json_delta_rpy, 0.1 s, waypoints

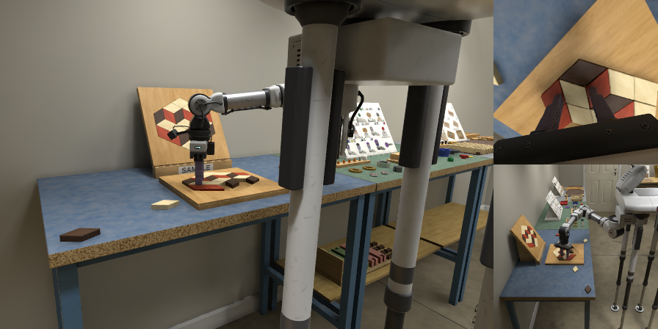R 651 80 40, 1 0 -100, 87 -50 0, 46. Base. Camera -232 492 300, 81 -54 -21, -55 -84 2

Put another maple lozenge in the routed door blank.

{"arm": {"position": {"x": 0.1, "y": 0.0, "z": 14.0}, "rotation": {"roll": -0.1, "pitch": 0.5, "yaw": 0.0}, "grip": 0.39}, "base": {"forward": -0.2, "left": -0.3, "turn_left": 0.0}}
